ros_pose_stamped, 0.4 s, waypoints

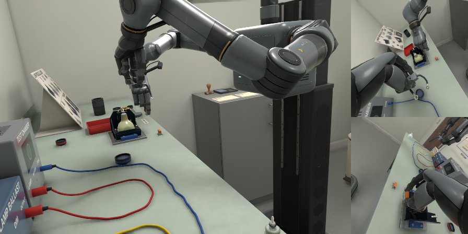R 500 -172 89, 0 -1 -100, 36 93 -1, 7, tips 15 29 123, 25 60 125, 6 45 63, -14 43 56. L 584 48 227, 0 0 -100, -17 98 1, 15, tips 17 -31 123, 25 -62 125, 6 -62 124, -14 -43 56. Base. Camera 794 788 322, -38 -89 -26, -90 42 -10
right_pose: {position: {x: 0.5000, y: -0.1717, z: 0.0893}, orientation: {x: 0.182, y: 0.983, z: -0.003, w: 0.002}}
right_gripper: {position: 0.0067}
right_thumb: {thumb_x: 0.0151, thumb_y: 0.0293, thumb_z: 0.1230}
right_index: {index_x: 0.0247, index_y: 0.0601, index_z: 0.1251}
right_middle: {middle_x: 0.0056, middle_y: 0.0449, middle_z: 0.0631}
right_ring: {ring_x: -0.0135, ring_y: 0.0426, ring_z: 0.0560}
left_pose: {position: {x: 0.5843, y: 0.0483, z: 0.2274}, orientation: {x: 0.087, y: -0.996, z: -0.003, w: 0.002}}
left_gripper: {position: 0.0146}
left_thumb: {thumb_x: 0.0166, thumb_y: -0.0308, thumb_z: 0.1232}
left_index: {index_x: 0.0248, index_y: -0.0617, index_z: 0.1248}
left_middle: {middle_x: 0.0056, middle_y: -0.0620, middle_z: 0.1244}
left_ring: {ring_x: -0.0136, ring_y: -0.0429, ring_z: 0.0561}
base: {forward: 0.0000, left: 0.0000, turn_left: 0.000}

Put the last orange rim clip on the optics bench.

right_pose: {position: {x: 0.4816, y: -0.1707, z: 0.0318}, orientation: {x: 0.181, y: 0.983, z: -0.003, w: 0.000}}
right_gripper: {position: 0.0000}
right_thumb: {thumb_x: 0.0198, thumb_y: 0.0394, thumb_z: 0.1209}
right_index: {index_x: 0.0237, index_y: 0.0492, index_z: 0.1211}
right_middle: {middle_x: 0.0056, middle_y: 0.0449, middle_z: 0.0630}
right_ring: {ring_x: -0.0134, ring_y: 0.0427, ring_z: 0.0559}
left_pose: {position: {x: 0.5847, y: 0.0483, z: 0.2273}, orientation: {x: 0.087, y: -0.996, z: -0.003, w: 0.001}}
left_gripper: {position: 0.0005}
left_thumb: {thumb_x: 0.0192, thumb_y: -0.0501, thumb_z: 0.1170}
left_index: {index_x: 0.0238, index_y: -0.0500, index_z: 0.1213}
left_middle: {middle_x: 0.0056, middle_y: -0.0549, middle_z: 0.1210}
left_ring: {ring_x: -0.0135, ring_y: -0.0430, ring_z: 0.0565}
